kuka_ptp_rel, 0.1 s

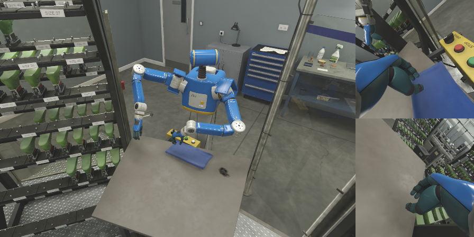R joints 105 81 -121 110 -113 32 -121, 593 -293 131, 0 0 -100, 99 12 0, 25, tips 16 27 124, 21 67 126, 4 67 125. L joints 56 41 -56 105 81 -62 -19, 488 -21 78, 0 0 -100, -8 100 0, 22, tips 15 -28 125, 21 -65 126, 4 -66 125. Torso joints 693. Base. Camera 1486 431 1116, -73 -33 -59, -41 91 0

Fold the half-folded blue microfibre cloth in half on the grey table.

L: PTP_REL {A1 0.53, A2 -2.20, A3 -0.69, A4 -2.43, A5 1.39, A6 -0.57, A7 -3.97}
L: GRIP(22.2)
